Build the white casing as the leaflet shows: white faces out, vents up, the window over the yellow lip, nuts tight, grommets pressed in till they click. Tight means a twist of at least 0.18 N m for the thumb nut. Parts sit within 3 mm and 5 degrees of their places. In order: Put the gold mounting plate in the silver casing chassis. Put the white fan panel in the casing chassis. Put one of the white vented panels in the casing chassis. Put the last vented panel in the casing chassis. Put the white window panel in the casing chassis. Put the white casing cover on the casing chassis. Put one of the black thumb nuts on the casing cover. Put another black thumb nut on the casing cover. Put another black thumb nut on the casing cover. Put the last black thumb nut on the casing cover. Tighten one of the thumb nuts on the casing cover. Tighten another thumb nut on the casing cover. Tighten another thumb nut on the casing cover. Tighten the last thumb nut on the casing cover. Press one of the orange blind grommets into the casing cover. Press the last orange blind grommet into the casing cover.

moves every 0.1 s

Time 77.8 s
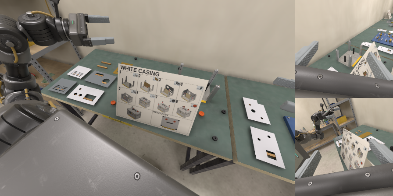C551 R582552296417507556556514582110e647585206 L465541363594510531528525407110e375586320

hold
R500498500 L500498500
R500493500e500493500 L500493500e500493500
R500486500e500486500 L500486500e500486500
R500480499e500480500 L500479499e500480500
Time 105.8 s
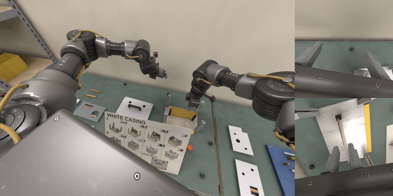C551 R565646347500600500475500403021e584553293 L518622396533574559587500451095e435555360

R503460507515494492505e523461491
R505465509524492492500e537469484
R506466510531491495509e547476478
R509463507533491497500
R509457504533492498500
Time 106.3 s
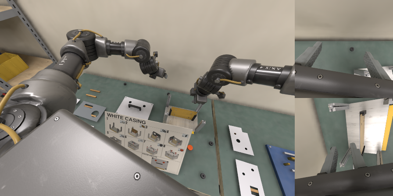C551 R568627351508591541489542410030e602537285 L519622396533574559587500451095e435555360

R508459501527494499500
R504467499520496500500
R502480500511498501500
R500493500
hold
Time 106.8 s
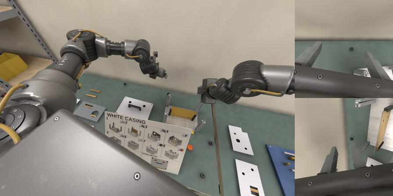C551 R570613351505574567494567426030e615533276 L519622396533574559587500451095e435555360

hold
hold
hold
B500500499
R500500500 B496500489
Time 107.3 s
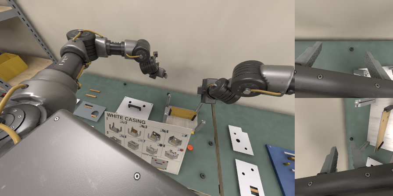C551 R570613351505574567494567426030e615533276 L518622396533574559587500451095e435555360

B491500471
R502499498 L502499498 B486501454
B484501447
B484501453
B488500467
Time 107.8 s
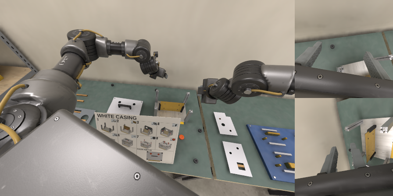C551 R570613351504574567494567426030e613533279 L519621397533574559587500451095e433555361

B495500485
R495501505 L494503505
L496503505
hold
hold
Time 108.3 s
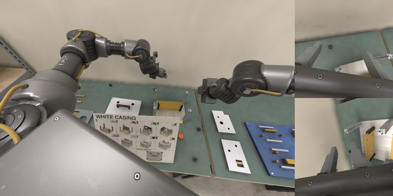C551 R570614351505575566494567426030e615533275 L519622396533574558587499451095e435555359

hold
R500499498
hold
hold
hold
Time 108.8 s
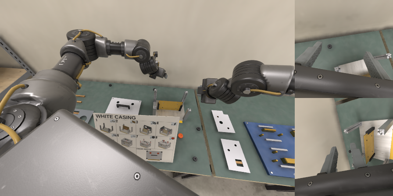C551 R570613351505574567494567426030e615533276 L519622396533574559587500451095e435555359

L501500499499500500497
L501501499493497497500
L501504500486494494500
L500507502477490490497
L500509502471488488493
